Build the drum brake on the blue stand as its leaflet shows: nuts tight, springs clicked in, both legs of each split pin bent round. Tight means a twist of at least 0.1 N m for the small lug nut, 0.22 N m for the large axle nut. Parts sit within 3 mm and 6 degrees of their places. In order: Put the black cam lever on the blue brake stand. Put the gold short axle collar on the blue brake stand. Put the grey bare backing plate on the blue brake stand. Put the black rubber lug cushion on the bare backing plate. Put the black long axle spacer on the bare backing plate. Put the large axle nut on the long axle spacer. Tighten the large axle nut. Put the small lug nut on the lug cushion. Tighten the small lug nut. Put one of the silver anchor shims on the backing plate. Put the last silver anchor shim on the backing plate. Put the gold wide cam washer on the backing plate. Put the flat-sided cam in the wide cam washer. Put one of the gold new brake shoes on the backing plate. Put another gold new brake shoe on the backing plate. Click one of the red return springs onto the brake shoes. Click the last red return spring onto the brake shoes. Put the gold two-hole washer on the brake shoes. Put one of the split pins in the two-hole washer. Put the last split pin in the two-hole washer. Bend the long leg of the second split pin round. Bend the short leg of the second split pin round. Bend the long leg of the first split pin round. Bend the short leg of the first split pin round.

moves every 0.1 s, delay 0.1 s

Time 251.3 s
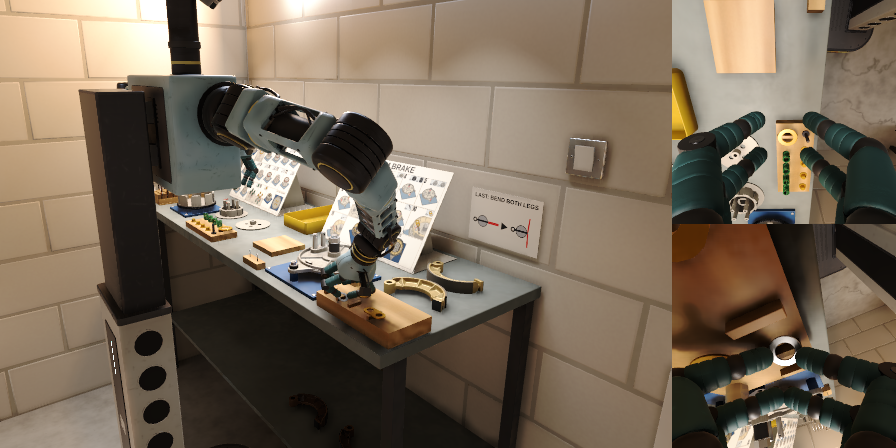C518 R498625514465583544407477470013t519486608i519515609m481506608r481493608e501533431 L421587631499600500419500441032t519524631i519476631m481476631r481523631e345524632

Ri500495497m500497498r500504498
Rt500503498i500494497m500496498
Rt500504498m500496497r500504497
Ri500493496r500504497
Rm500495497r500505497
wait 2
Rt500505497i500492495m500495496
Rr500506496
Rm500494496
Ri500491495
hold
Rt500506497
Ri500491494m500493495r500506495
Ri500490494r500507495
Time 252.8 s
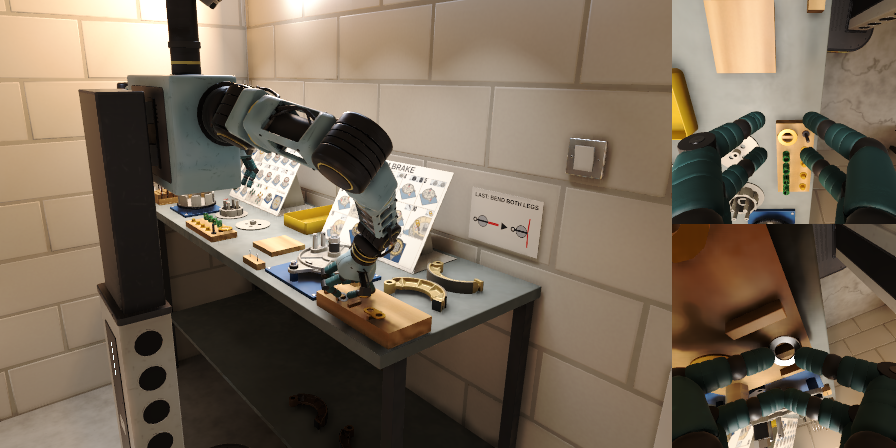C518 R498625514465583544407477470013t519486609i519515609m481505608r481494607e501533431 L421587631499600500419500441032t519524631i519476631m481476631r481523631e345524632

Rt500506496i500490493
R499498500i500489493m500493494
R499487500t500507496m500492494r500508494
R499474501t500507495i500488492
R497464506499501499500m500491493r500509493
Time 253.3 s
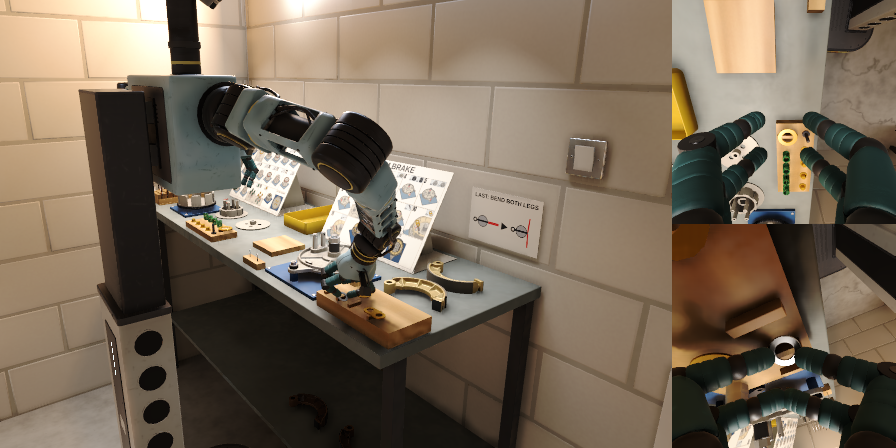C518 R498623514466583544407477470013t519486609i519515609m481505608r481494607e500532430 L421587631499600500419499441032t519524631i519476631m481476631r481523631e345524632

R495462514497502498500t500508495i500487491
R492469530494503497500
R489478545491504495500e527510528
R486485558489505494500
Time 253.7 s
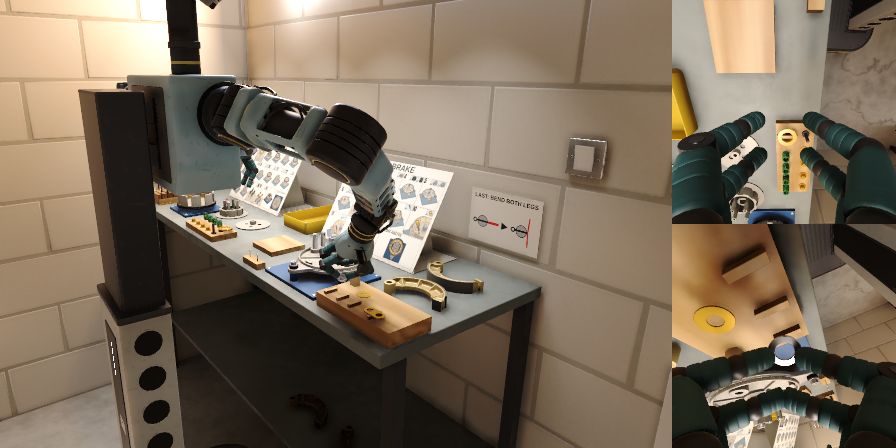C518 R496612521469586540406478474013t519486609i519515609m481505607r481494607e502531432 L421587630499600500419500441032t519524631i519476631m481476631r481523631e345524632

R485488565488506493500
R484490569487507492500
R482492571487507491500
R482492573487507491500
